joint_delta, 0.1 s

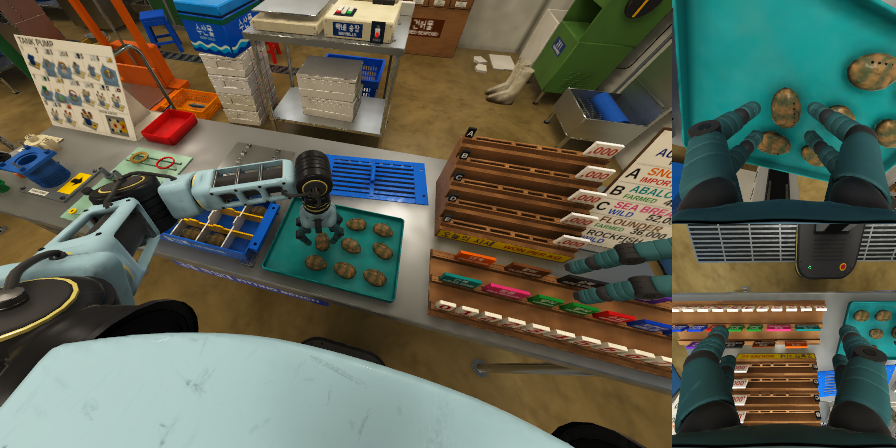R joints 109 90 -71 136 119 -115 -38, 283 -313 312, 0 0 -100, 0 100 0, 112, tips 19 -66 131, 19 66 131, -19 66 131, -19 -66 131. L joints 58 43 -73 116 -114 94 -3, 402 132 55, 0 0 -100, 32 -95 0, 48, tips 19 32 131, 19 -32 131, -19 -32 131, -19 32 131. Torso joints 687. Base. Camera 125 17 573, 52 14 -84, 25 -97 0

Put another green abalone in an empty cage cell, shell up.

Rt500500500i500500500m500500500r500500500 L482493519495490511683501t500500500i500500500m500500500r500500500 B500500500
